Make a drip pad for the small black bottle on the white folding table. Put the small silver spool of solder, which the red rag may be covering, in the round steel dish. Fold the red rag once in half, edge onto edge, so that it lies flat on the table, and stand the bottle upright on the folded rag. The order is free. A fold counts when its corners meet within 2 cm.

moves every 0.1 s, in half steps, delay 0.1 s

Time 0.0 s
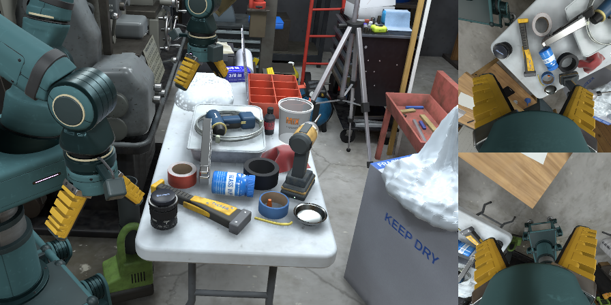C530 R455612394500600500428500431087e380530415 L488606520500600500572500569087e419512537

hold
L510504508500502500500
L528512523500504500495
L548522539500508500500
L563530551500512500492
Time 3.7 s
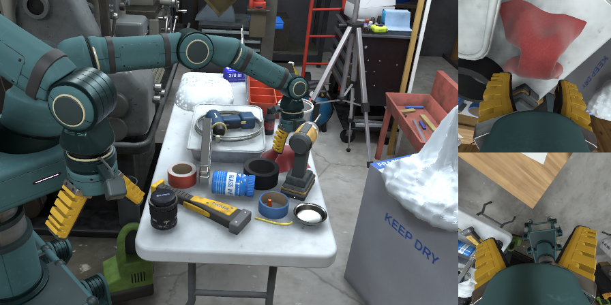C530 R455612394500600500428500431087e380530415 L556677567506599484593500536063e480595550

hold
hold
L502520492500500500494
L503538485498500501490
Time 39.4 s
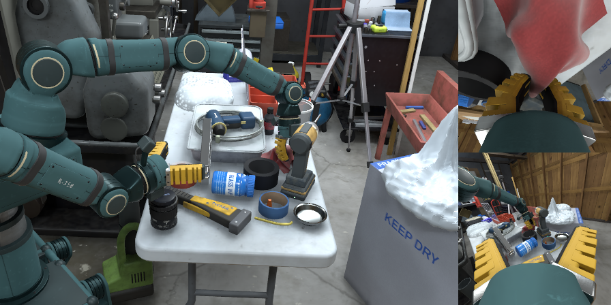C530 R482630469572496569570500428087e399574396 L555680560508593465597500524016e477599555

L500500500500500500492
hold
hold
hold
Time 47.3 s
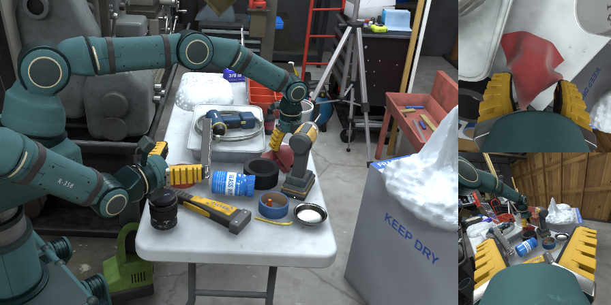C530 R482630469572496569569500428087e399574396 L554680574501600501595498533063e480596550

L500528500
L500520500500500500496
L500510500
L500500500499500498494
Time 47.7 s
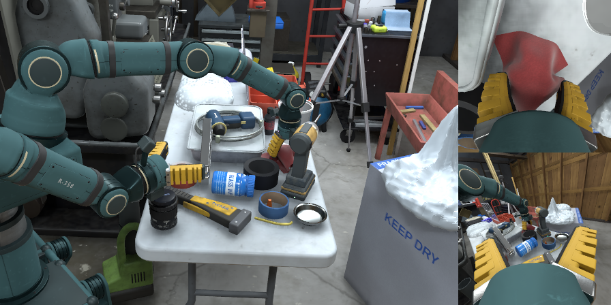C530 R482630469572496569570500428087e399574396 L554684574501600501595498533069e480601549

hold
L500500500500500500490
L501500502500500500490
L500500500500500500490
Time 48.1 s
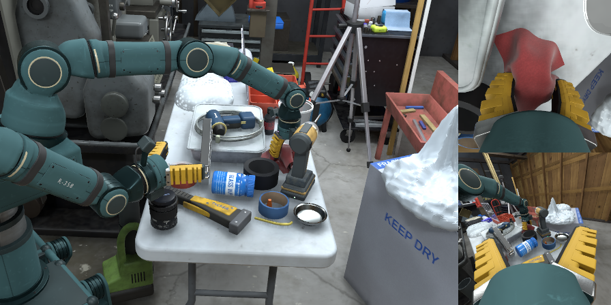C530 R482630469572496569570500428087e399574396 L554684574502600500594498533055e480600549

L500500500500500500490
hold
hold
L500498500500500500490
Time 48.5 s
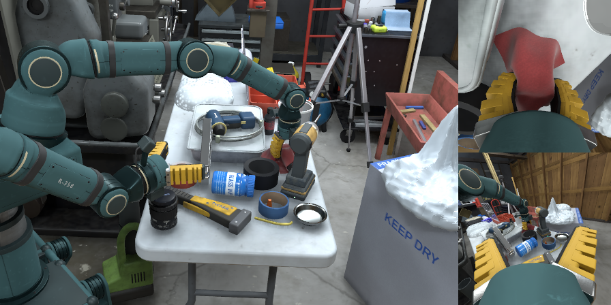C530 R482630469572496569570500428087e399574396 L554684574502600500594498533048e480600549

L500498500500500500490
L500498500500500500490
hold
L500498500500500500490
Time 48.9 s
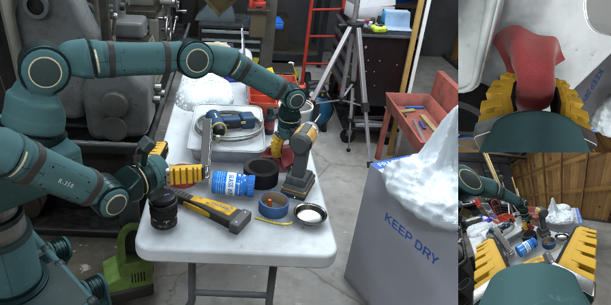C530 R482630469572496569570500428087e399574396 L554684574502600500594498533043e480601549

L500498500500500500490
L500498500500500500490
hold
hold
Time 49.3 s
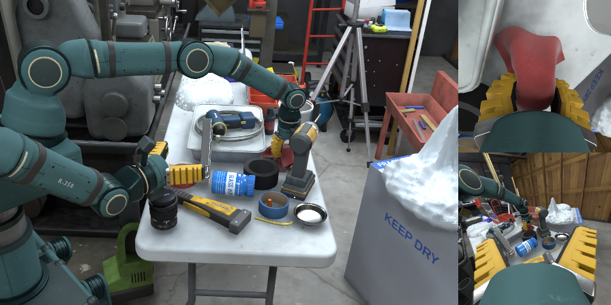C530 R482630469572496569570500428087e399574396 L554684574502600500594498533042e480601549

hold
hold
hold
hold
L500496500
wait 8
L500482500
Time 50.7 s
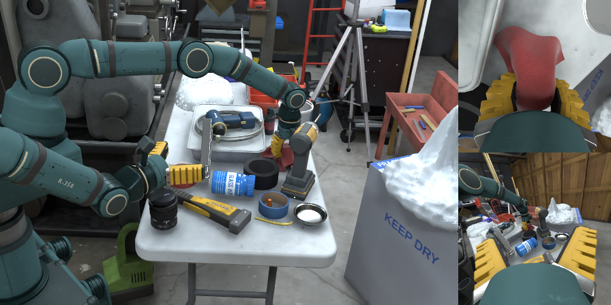C530 R482630469572496569570500428087e399574396 L554684574502600500594498533042e480600549

L500464500
L498454501
L495450499
L492442498
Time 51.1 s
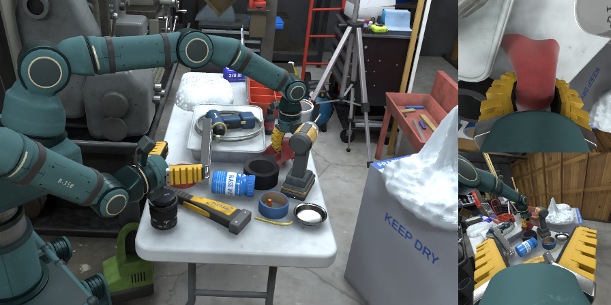C530 R482630469572496569570500428087e399574396 L554675574502600500594498533042e479591550

L488436495
L488444495
L492460498
L496480500
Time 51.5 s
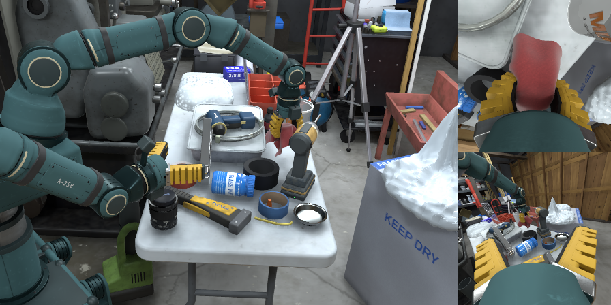C530 R482630469572496569570500428087e399574396 L552664573502600501594498533042e477579551

L497492499
hold
hold
hold
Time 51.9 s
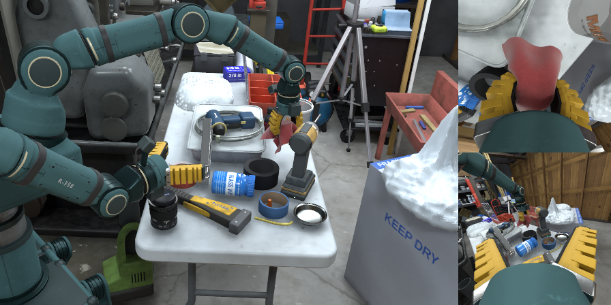C530 R482630469572496569570500428087e399574396 L551663573502600500594498533042e477578551

hold
L500500500
hold
L500500500
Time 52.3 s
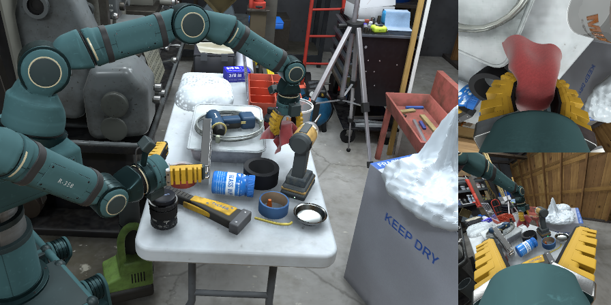C530 R482630469572496569570500428087e399574396 L551663573502600500594498533042e477578551

hold
hold
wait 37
L487484489
L471468475
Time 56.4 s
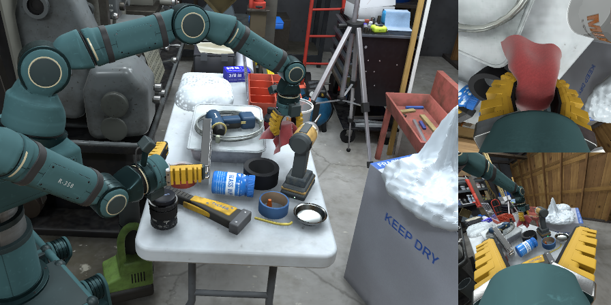C530 R482630470572497569570500428087e399574396 L550663572501600500594499533042e477576551

L455454459500506500500
L441454447501512502500
L434466435499520503500
L433482426499530503500
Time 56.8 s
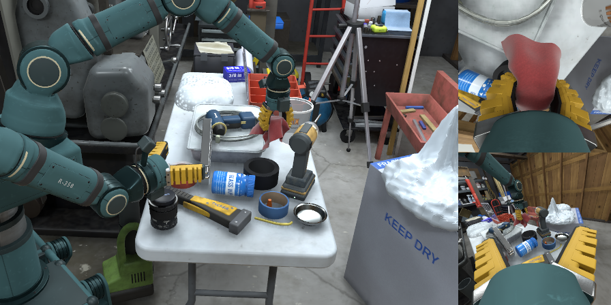C530 R482630469572496570570500428087e399574396 L538654561501600501597498524042e470556548

L443490420499536503500
L456492414499536503500
L472496410499534503500
L486498406500534500500
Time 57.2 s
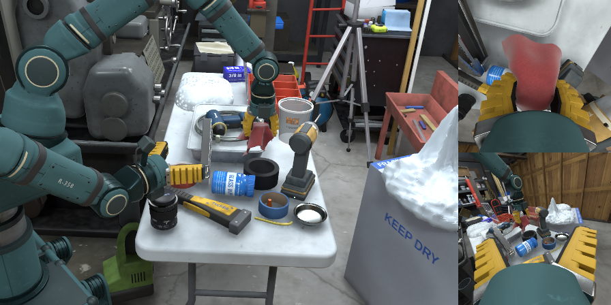C530 R482630469572496569570500428087e399574396 L528653542500600500600500497042e466546542

L496498403500536500500
L498498402498536501500
L503500403498536501500
L511500405500534500500
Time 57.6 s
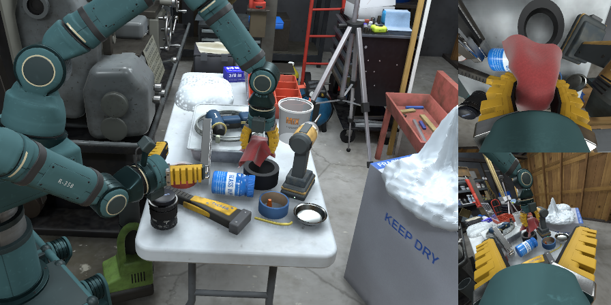C530 R482630469572496569570500428087e399574396 L527653520500600500595500470042e468545534

L527500412500528500500
L544502414500522500500
L564504423500516500500
L577508434500512500500
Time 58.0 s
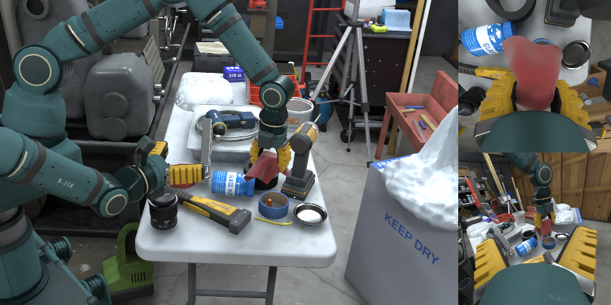C530 R482630469572496569569500428087e399574396 L537653502499600500588500453042e475553525

L582512447499508498500
L583516463499508498500
L577524492
L566532521
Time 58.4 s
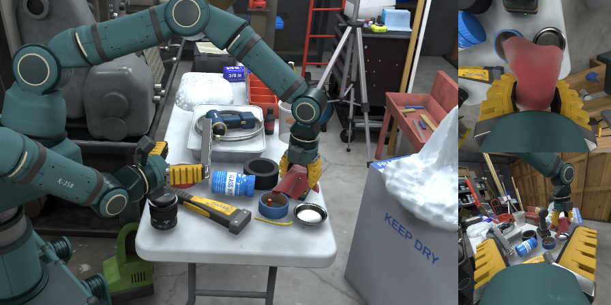C530 R482630469572496569569500428087e399574396 L554657494499600500586501448042e483571518

L549530532
L531520526
L515510514
hold
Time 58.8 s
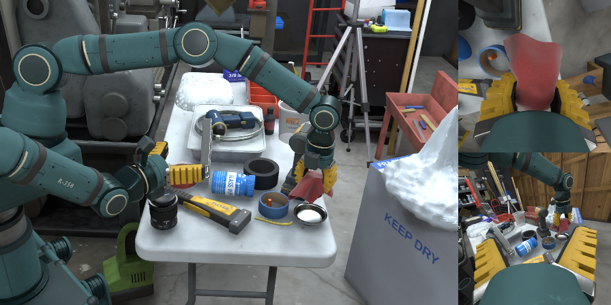C530 R482630469572497569569500428087e399574396 L562663499500600499586500448042e486582517

hold
hold
hold
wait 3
L504506491500492500500
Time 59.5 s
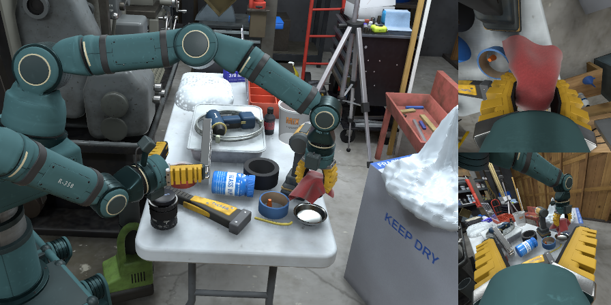C530 R482630469572496569570500428087e399574396 L562663499500600500586500448042e486582517

L508518482500482500500
L511528475502476499500
L513530474502474499500
L508536482500482500500
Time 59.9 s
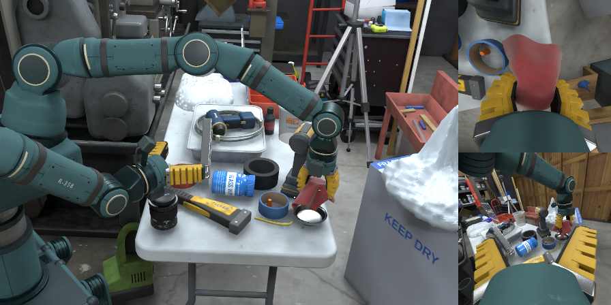C530 R482630469572496569570500428087e399574396 L564667495500600500592500461042e487591511

L502542492500492500500
L499538505
L493530516
L489522520
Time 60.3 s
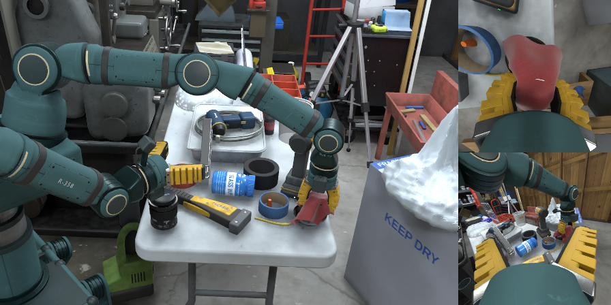C530 R482630469572496569569500428087e399574396 L564676494500600500594500467042e487597511

L492516521
L494518517
L495518512
L497510506
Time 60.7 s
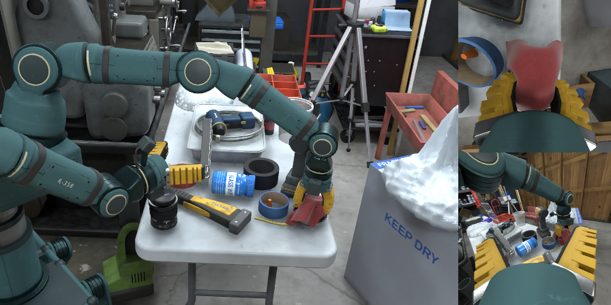C530 R482630469572496569570500428087e399574396 L562681498500600500594500467042e487597513

hold
hold
hold
hold
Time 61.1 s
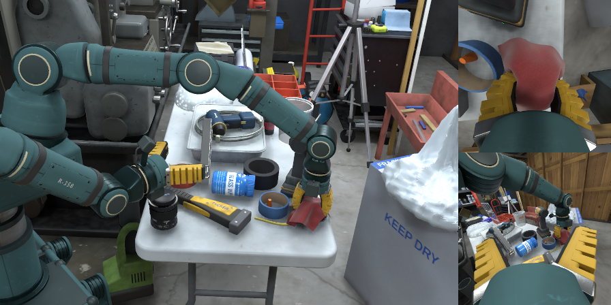C530 R482630469572496569570500428087e399574396 L562682499500600500594500467042e487597514

hold
hold
hold
R497498490500506507500 L500498500500498500504
R494494478499510514500 L500500500500498500514
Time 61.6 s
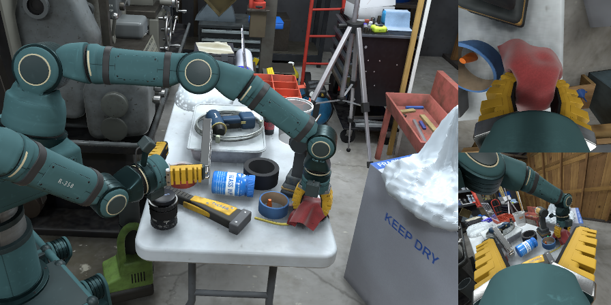C530 R482630469573498568568502427087e398573395 L562682499500600500595500468042e487597513

R490490467501514521500 L500500500500500500512
R486490460500518528500 L500498500500500500517
R484490454499520531500
R484490454499522531500 L499498498500502500500
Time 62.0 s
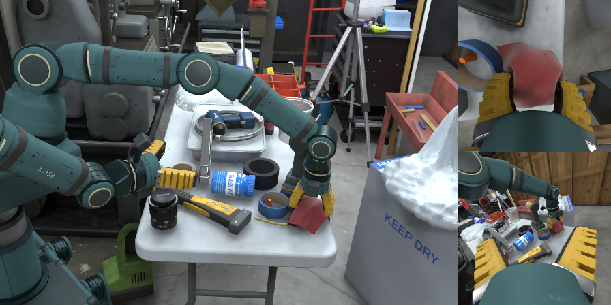C530 R479627460580513558557514419087e392563394 L562681499500600500595500468062e487597513

R484490454500522532500 L499494498500504500500
R485488455500520532500 L500486496500508500500
R484488454499522531500 L497474488500508500500
R484488454499522531500 L492468479500506500500
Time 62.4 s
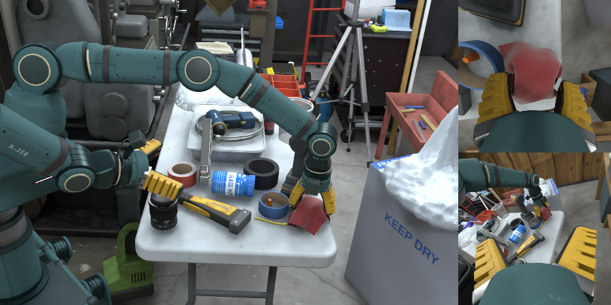C530 R475625450583532545538526411087e384550395 L562678497500600500593500463068e487594513

R485488455499520531500 L490464471499500498500
R485488455501520530500 L487464466499492498500
R484490454499522531500 L486472469500482496500
R484490454499522531500 L487482475499476491500
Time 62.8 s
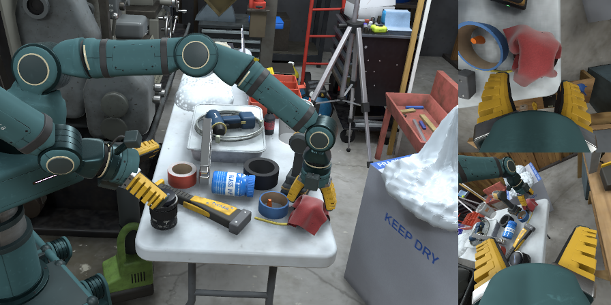C530 R472623440580551532517532407087e377539400 L559671490502600500595498469068e486584512

R485488455500520532500 L489488481498474489500
R485488455500520532500 L490490483498472489500
R484488454499522531500 L489492481498472489500
R485488455499522531500 L488492484498472489503e491468493
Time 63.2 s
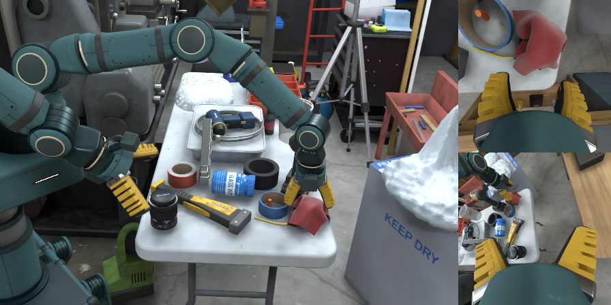C530 R468620430570569520493534406087e372530406 L557669486510599500599490489068e484575510

R485488455499520531500 L488494484497472488500
R484490454499520531500 L488496484499472487495
R483490452500522532500 L489498481504472486500
R485490455499522531500 L491498484505474485489
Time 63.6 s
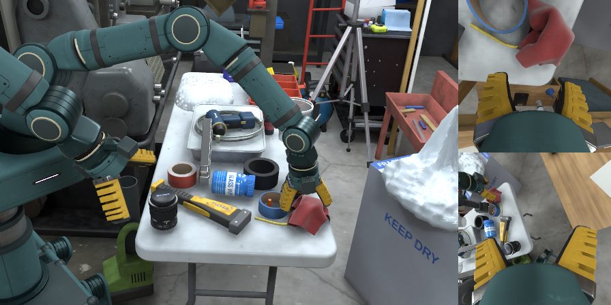C530 R464618419554583511471531409087e371525413 L554668483520598503597480511072e482569505

R485488455499522531500 L489500486504474484500
R484488454499520531500 L487502487504476484484
R483490452500520532500 L489502486507476484500
R484490454500520532500 L489502486507474484495
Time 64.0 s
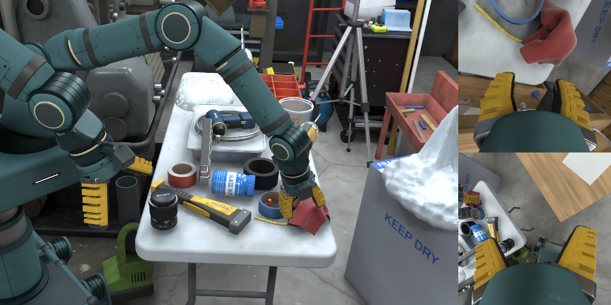C530 R461615409535594504451522416087e373525417 L552668480531594512590467528057e478564494

R485490455499522533500 L489504486507474484500
R485490455499522531500 L489504486507474484496
R485490455498520529500 L490502487505476485500
R485492458500518528500 L491502489505480485497
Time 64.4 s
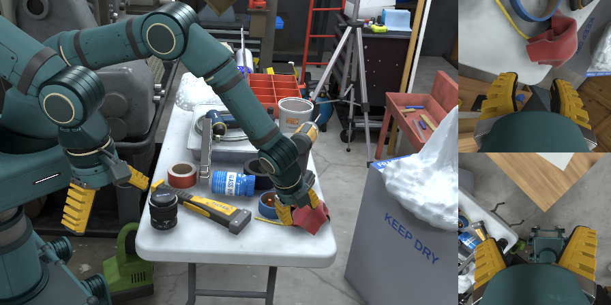C530 R457613399512599500434508425087e378527418 L549669477538590522579456543051e473564480

R489492469502514522500 L492502491506484490500
R493496481499510514500 L496500493503490494500
R497498490 L498500497501494495500
hold
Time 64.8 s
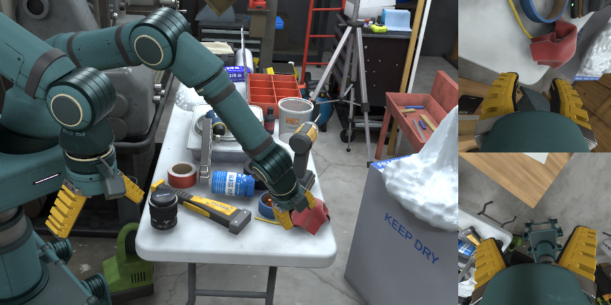C530 R455612395500600500428500431087e381529417 L548669475542586528572450548050e470566472

hold
hold
L498506501505496497500
L497512499510492489497
